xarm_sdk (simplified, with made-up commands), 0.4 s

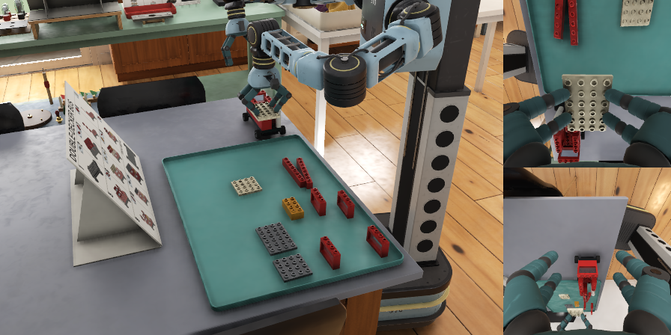R 471 -240 918, -8 33 -94, -97 -22 1, 80, tips 19 -48 131, 19 48 131, -19 48 131, -19 -48 131. L 439 130 896, 1 1 -100, 97 22 1, 41, tips 19 29 114, 19 -29 114, -19 -29 114, -19 29 114. Base. Camera 574 1417 1510, -6 -85 -52, -100 9 -3
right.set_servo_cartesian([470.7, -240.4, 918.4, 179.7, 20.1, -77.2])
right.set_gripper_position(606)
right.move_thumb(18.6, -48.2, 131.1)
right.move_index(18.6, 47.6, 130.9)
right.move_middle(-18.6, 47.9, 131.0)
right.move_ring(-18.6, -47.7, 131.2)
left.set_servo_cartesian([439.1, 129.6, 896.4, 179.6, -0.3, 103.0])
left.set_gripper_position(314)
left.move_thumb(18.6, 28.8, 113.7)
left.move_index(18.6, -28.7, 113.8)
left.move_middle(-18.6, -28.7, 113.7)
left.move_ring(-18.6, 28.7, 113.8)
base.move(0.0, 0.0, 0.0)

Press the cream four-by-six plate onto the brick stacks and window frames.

right.set_servo_cartesian([470.7, -240.5, 918.3, 179.7, 20.1, -77.2])
right.set_gripper_position(608)
right.move_thumb(18.6, -48.5, 131.0)
right.move_index(18.6, 47.8, 131.1)
right.move_middle(-18.6, 48.0, 130.8)
right.move_ring(-18.6, -47.4, 131.0)
left.set_servo_cartesian([419.6, 21.2, 901.3, 180.0, 0.2, 102.2])
left.set_gripper_position(203)
left.move_thumb(18.6, 24.0, 112.0)
left.move_index(18.6, -20.9, 110.9)
left.move_middle(-18.6, -20.9, 110.7)
left.move_ring(-18.6, 21.0, 110.9)
base.move(-0.1, 0.1, 0.0)
